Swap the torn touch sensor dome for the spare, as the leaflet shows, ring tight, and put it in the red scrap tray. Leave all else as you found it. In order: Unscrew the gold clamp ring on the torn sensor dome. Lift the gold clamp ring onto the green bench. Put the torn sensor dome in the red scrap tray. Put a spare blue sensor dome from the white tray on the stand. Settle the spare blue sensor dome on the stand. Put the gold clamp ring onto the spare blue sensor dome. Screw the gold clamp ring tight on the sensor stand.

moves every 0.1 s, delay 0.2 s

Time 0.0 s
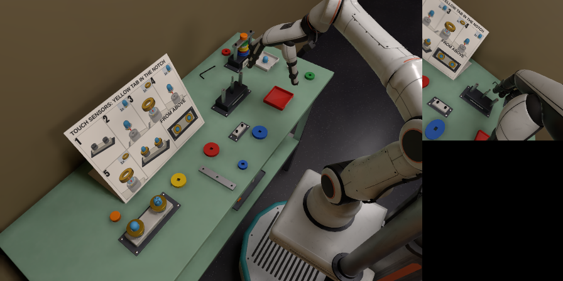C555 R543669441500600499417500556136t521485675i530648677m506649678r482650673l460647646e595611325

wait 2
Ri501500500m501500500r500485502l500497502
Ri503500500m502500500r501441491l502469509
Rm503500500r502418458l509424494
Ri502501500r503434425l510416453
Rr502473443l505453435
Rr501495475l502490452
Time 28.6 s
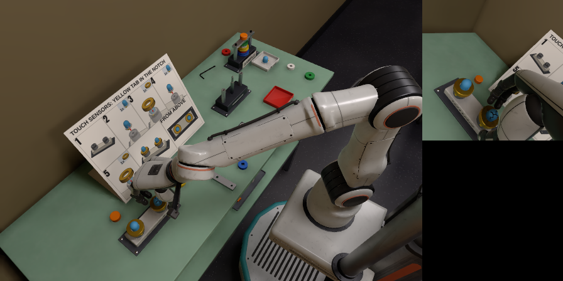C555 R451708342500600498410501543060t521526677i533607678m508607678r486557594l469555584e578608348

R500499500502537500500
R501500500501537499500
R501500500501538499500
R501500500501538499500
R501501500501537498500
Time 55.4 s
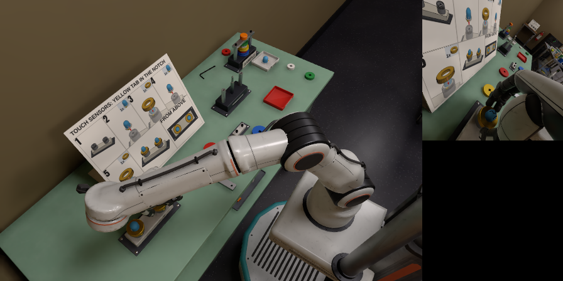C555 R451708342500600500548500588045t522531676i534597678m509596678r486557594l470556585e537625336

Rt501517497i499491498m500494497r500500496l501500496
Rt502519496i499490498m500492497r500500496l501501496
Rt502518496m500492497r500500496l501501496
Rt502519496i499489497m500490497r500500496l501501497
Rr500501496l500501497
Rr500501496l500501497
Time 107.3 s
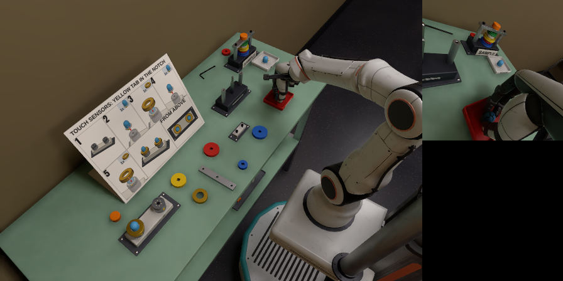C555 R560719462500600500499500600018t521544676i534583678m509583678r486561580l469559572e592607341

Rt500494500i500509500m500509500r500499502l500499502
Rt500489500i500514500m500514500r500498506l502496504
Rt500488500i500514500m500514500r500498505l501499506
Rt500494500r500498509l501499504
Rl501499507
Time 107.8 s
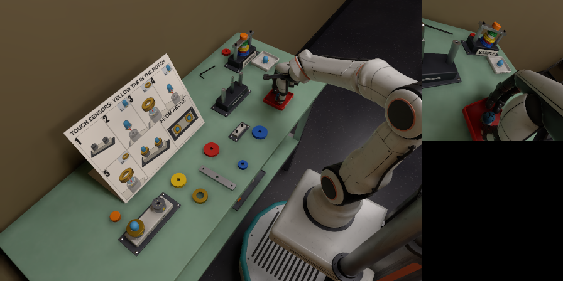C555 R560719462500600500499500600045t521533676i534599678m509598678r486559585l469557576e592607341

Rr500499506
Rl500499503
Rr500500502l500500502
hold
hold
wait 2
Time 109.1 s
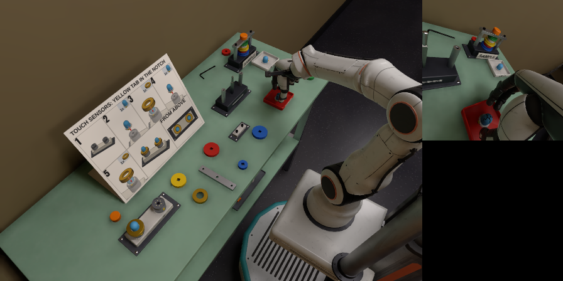C555 R560714463500600500495500600050t521531676i534602678m509602678r486557594l470555584e593608339

R500471512499493500500
R500473516500493500500
R500477521500493500500
R500482525500493500500
R500487528500493500500
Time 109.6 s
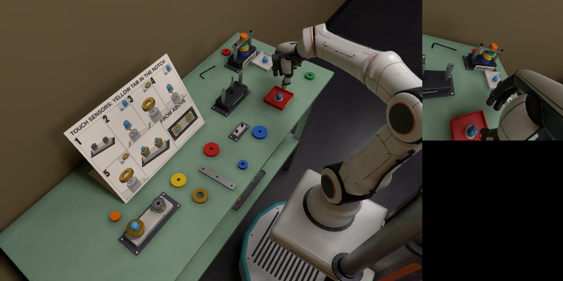C555 R560699468500600500483500599050t521531676i534602678m509602678r486557594l470555584e592608339

R501491530500493501500
R501494531500493501500
R500496530501494500500
R500498531501494500500
R500500531501493501500
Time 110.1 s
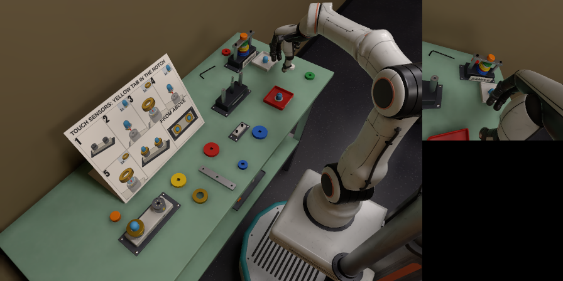C555 R560694484500600499469501595050t521531676i534602678m509602678r486557594l470555584e589607353

R500502530501493501500
R500502530501494500500
R500503530501494500500
R500503530501493501500
R500503526501494501500
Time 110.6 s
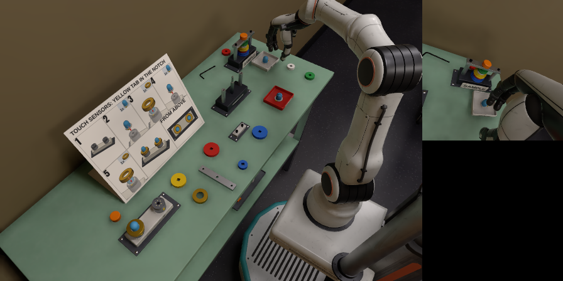C555 R560694501501600499457502590050t521531676i534602678m509602678r486557594l470556584e587609371

R500503521501496500500
R499502515501497500500
R500500510501498501500
R501499505
R500499501501500500500
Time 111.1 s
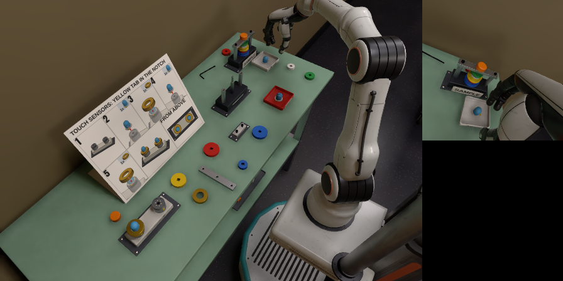C555 R559696514500600499449501586050t521531676i534602678m509602678r486557594l470556584e587615386

hold
hold
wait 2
R500499498
R500498497
hold
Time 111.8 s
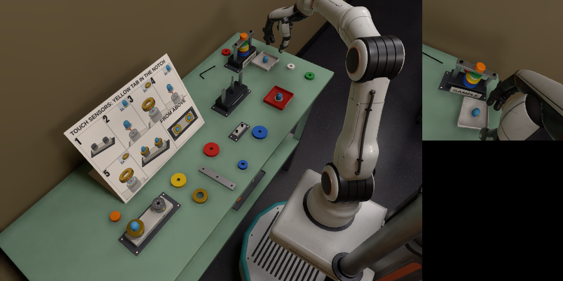C555 R559696515500600499449501586050t521531676i534602678m509602678r486557594l470556584e587615387

hold
hold
R498500501
R496501504500499500500
R493504506500498500500
R491506508500498500500
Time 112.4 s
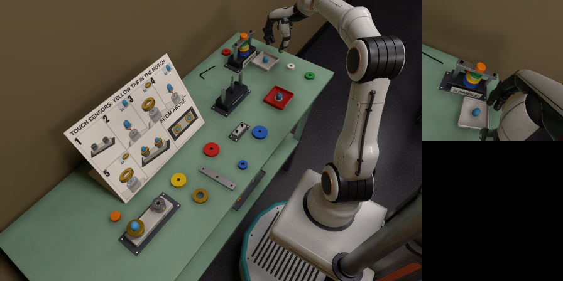C555 R559696514500600499449501586050t521531676i534602678m509602678r486557594l470556584e587615386

R490509509500498501500
R490513509501497501500
R491517508501497500500
R493518506501497500500
R496516503
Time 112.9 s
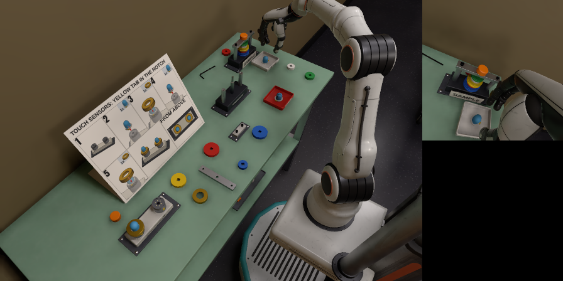C555 R554701520500600499444501583050t521531676i534602678m509602678r486557594l470556584e585619394

R499514501500498501500
R499511499
R500508499
R500503499501500500500
hold
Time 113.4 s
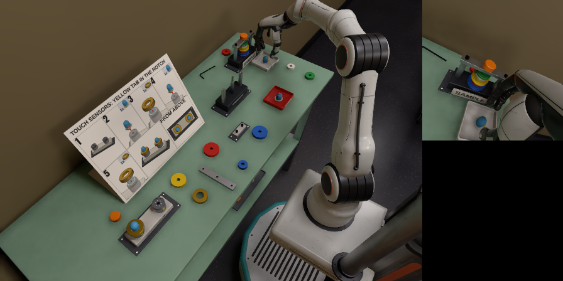C555 R552709522499600499442501581050t521531676i534602678m509602678r486557594l470556584e585621397

hold
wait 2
R500500499
R500501499
R500502498
R501503498
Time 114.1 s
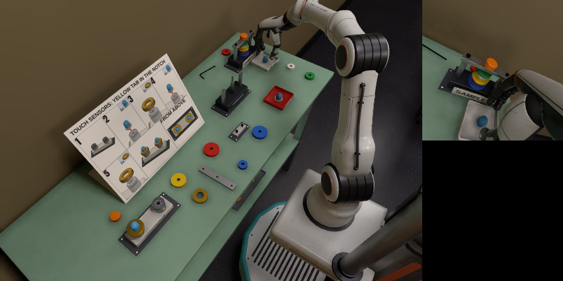C555 R552710522500600500442500581050t521531676i534602678m509602678r486557594l470556584e585621397

R501504499
R501504499
R500504499
R500504498
R501505498
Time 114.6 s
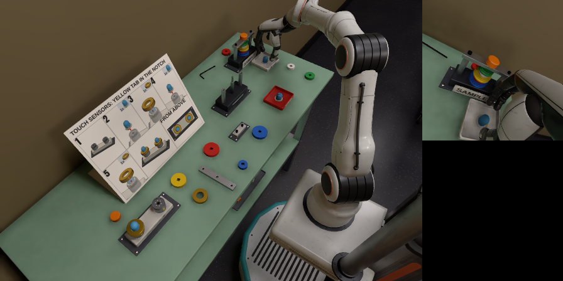C555 R552713521500600499441500581050t521531676i534602678m509602678r486557594l470556584e585621398

R501505498
R500505499
R500504499
R501504499
R501504499
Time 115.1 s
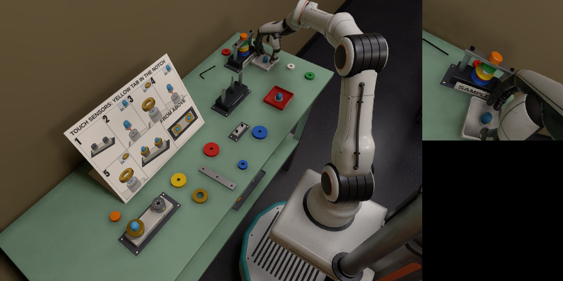C555 R553716521500600499441500581050t521531676i534602678m509602678r486557594l470556584e585621398

R500505499
R500499499
hold
Rt500498501i500503500
hold
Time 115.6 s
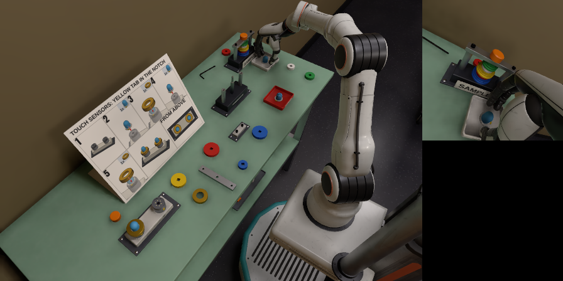C555 R553717521499600500441500581047t521532676i534600678m509602678r486557594l470556584e585622399

hold
Rt501498500
Rt501502500i500500501m500498500
R500499498t500505500i500497500m500495500
R500498498i500495500
Rt500501500i500499500m499500500
Rt500504499i500497500m500499500r500500498l500500499
R500499499t500501500i500499500m500499500r499500500l501500500
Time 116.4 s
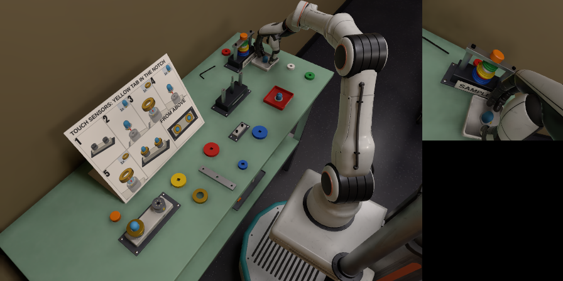C555 R553717521499600499441500581040t521536677i534598678m509598678r486557594l470556584e585621398

R500500499t500504499i500498499m500498499r500500499l500500499
R500501499t500499500i500499500m500499500r500500501l500500501
R500501499
R500501499500499500500m500499501
R500501499
R500501499
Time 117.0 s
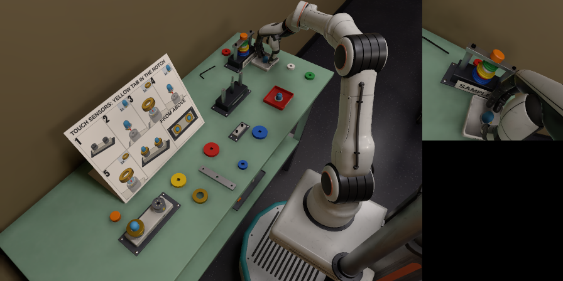C555 R553718521500600499442500581036t521538676i534595678m509596678r486557594l470555585e585622399

R500501499
hold
R500500499
R500500499
hold
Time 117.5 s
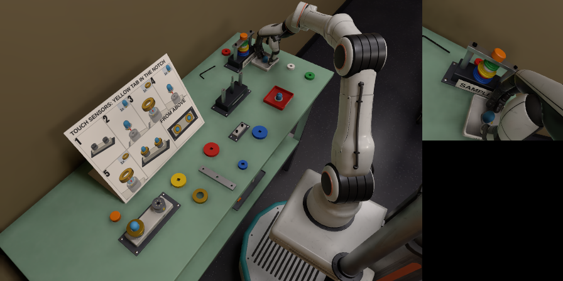C555 R552719521500600499441500581036t521538676i534595678m509595678r486557594l470555585e585622399

R500500498
hold
hold
Rt500501500i500498500m500497500
Rt500504500i500495500m500495500
R500498499m500494500
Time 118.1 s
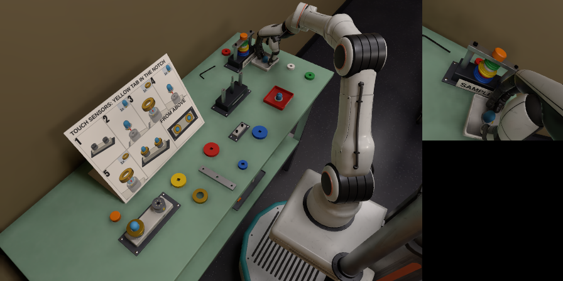C555 R552719521500600499441500581036t521538676i534595678m509595678r486557594l470555585e585622399

Rt500504500i500495500m500494500
Rt500503500i500495500m500494500
Rt500503500i500495500m500494500
Rt500503500i500495500m500494500
Rt500504500i500495500m500494499
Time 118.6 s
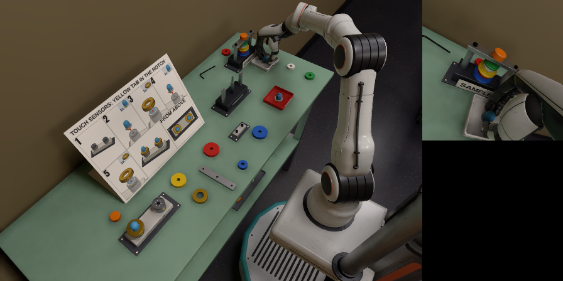C555 R552719521500600499441500581022t522543676i534587678m509585678r486557594l470555585e585622399

Rt500499500i500495500m500499499
R500499499t500503499i500499499m500498498
Rt500507498i499499499m500496498r500500497l501500497
Rm500497499r500500496l501501496
Rt500505499r500500496
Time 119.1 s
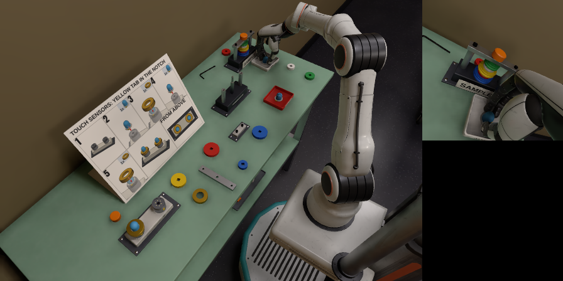C555 R552719521500600499441500581017t522544676i534583678m509581677r486557594l470555585e585622399

Rr500500496l501501496
Rr500500496
Rr500501496l500501497
hold
Ri500497499r499501497l500501498
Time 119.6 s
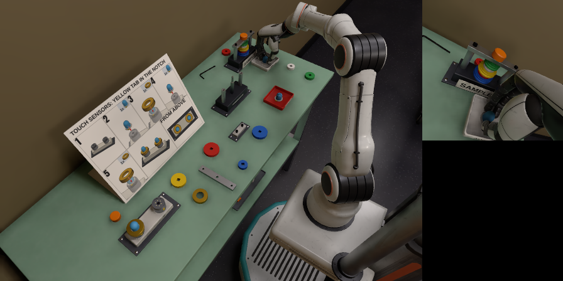C555 R552719521500600499441500581016t522545676i533584678m509581677r486557587l470557578e585622399

Rt500505499r499501497l500501498
Rm500497499r499502498
Rr500502498
Rl501500499
hold
hold
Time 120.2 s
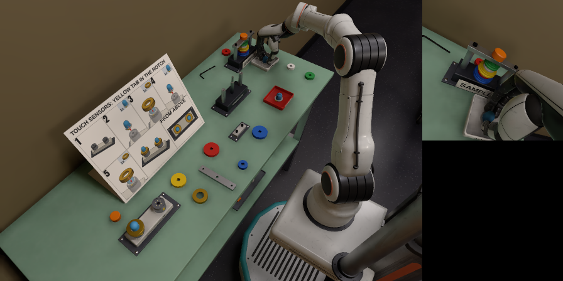C555 R552719521500600499441500581016t522545676i534583678m509580677r486560582l469559575e585622399

R500493499500501500500
R500486498500502500500t501506498
R500477498500503500500r500501499l500500499
R501470497500504500500
R501462493500505500500t500507499i499497499r499501498
R501458488500506500500l500501499
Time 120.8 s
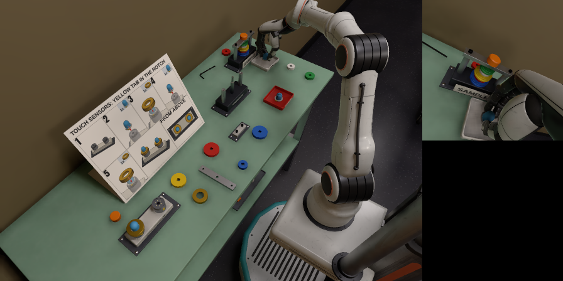C555 R552712521499600499444500583015t522545676i534583678m509580677r486560581l469559574e585621397

R500457482500506500500
R498460477500506499500
R495466471500506499500
R492471466499506500500
R488477462499505500500
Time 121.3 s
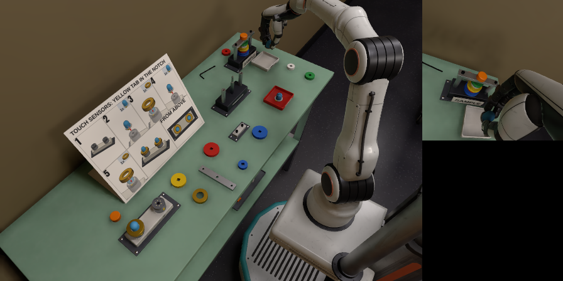C555 R552689511499600500455499589015t522546676i534583678m509581678r485561580l469560573e585613381

R485482460499505499500
R484487458499506499500
R483490457499506499500
R481493458499506500500
R480495459499506500500
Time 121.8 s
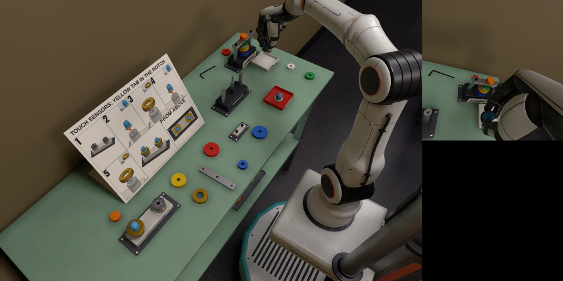C555 R544680490499600501465499594015t522546676i534583678m509581678r485561580l469560573e587607360

R479497459499506500500
R479498460498505499500
R478498460498505499500
R478499460499506500500
R477500460499506500500
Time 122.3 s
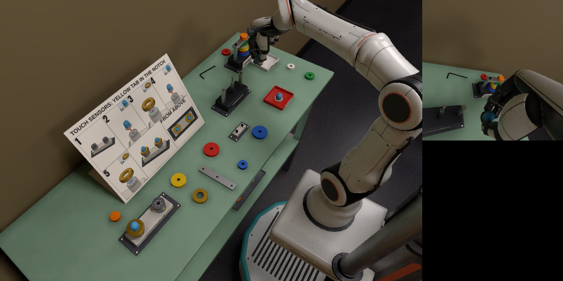C555 R534679470499600501475499597015t522546676i534583678m509581678r485561580l469560573e591607347

R476500460498505500500
R476500460498505500500
R477501460499506500500
R476501461499506500500
R475502461498505499500
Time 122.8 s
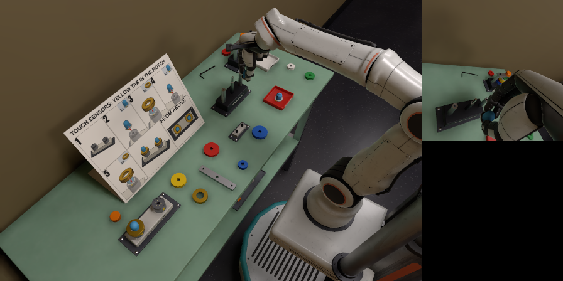C555 R521678447499600501488498599015t522546676i534583678m509581678r485561580l469560573e601608338

R475503462498505499500
R475503462498506500500
R475502461498506500500
R475502461498505500500
R474503461498505500500
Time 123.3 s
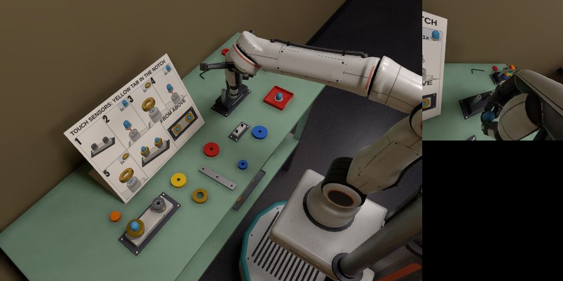C555 R509679428499600502499498600015t522546676i534583678m509581678r485561580l469560573e603608341

R474504462498506500500
R474505463498506499500
R474506462498505499500
R474506462498505500500
R474505463498506500500m499496498
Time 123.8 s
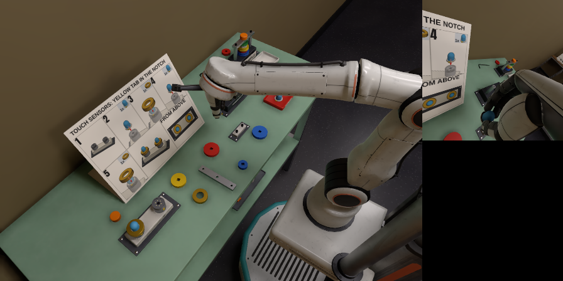C555 R495680408499600502510498599015t522546676i534583678m509581678r485561580l469560573e597607348

R474505463498506500500
R473506463498506500500
R474507463498505500500
R474508462498505500500
R475508462498506500500
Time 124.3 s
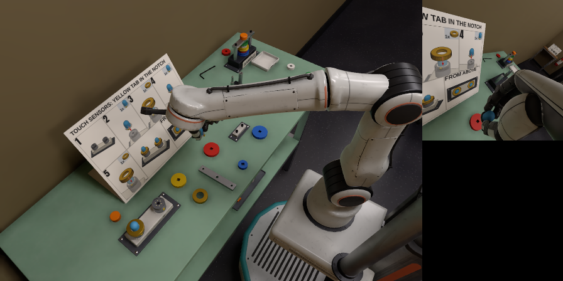C555 R481683388499600502522498598015t522546676i533584678m508580677r485561580l469560573e583607350

R475507463498506500500
R475507463498505500500
R475508463498505500500
R475510464499506500500
R475511465499506500500
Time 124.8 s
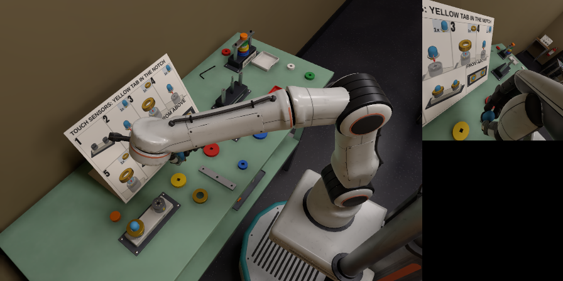C555 R467687367499600501533499595015t522546676i533583678m508580677r485561580l469560573e564611347

R476513464498505500500
R477514464498505500500
R482515469499505500500
R487514475499504500500
R491512482498503500500
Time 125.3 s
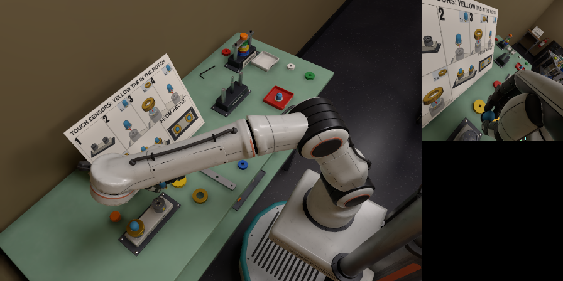C555 R453694347500600502544499590015t522546676i533583678m508580677r485561580l469560573e542621339

R495510488498502501500
R498506494
hold
Rt500505498i500497499m500498499
Rt500504499i500498500m500499500r500500501l501499501
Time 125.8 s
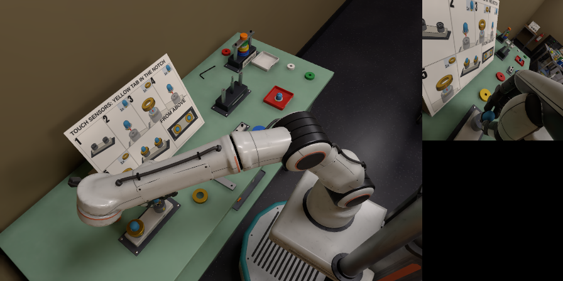C555 R450698341500600501547500588015t522546676i533583678m508580677r485561580l469560573e538625336

Rr500499502
Rl501499502
R502499501
R503500502
hold
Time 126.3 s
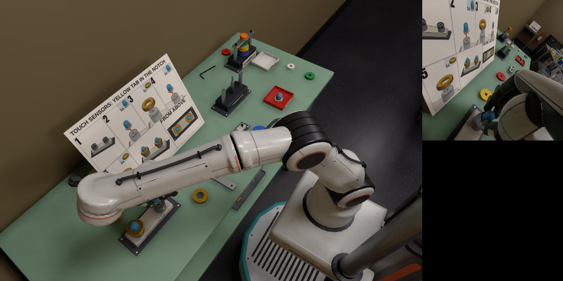C555 R450698341499600500547500588015t522546676i534584679m508580678r485560582l469558574e538625336

hold
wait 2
R501501500
R501502500
R502504500
R502504501
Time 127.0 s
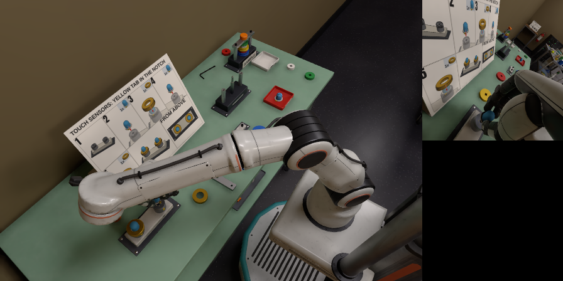C555 R451699341499600500547500588015t522546676i534584679m508580678r485560582l469558575e538624336

R502504500
R501505500
R501505500
R501505500
R502503500501500500500
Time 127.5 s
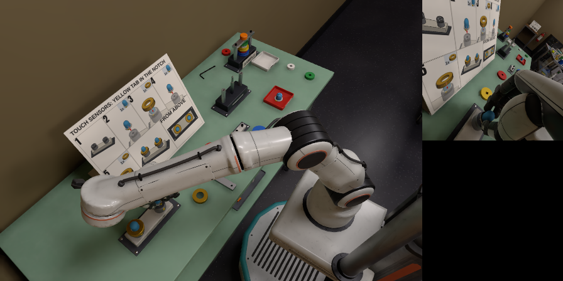C555 R451702341499600500547500588015t522546676i534584679m508580678r485560582l469558575e538625336

R502502500
R501501500
hold
hold
hold
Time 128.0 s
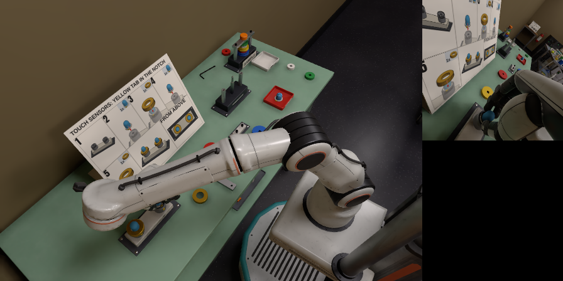C555 R451704341500600501547499588015t522546676i534584679m508580678r485560582l469558575e538625336

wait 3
R501500501i499497498r500500501
hold
R502500500
R502500500
R501501500
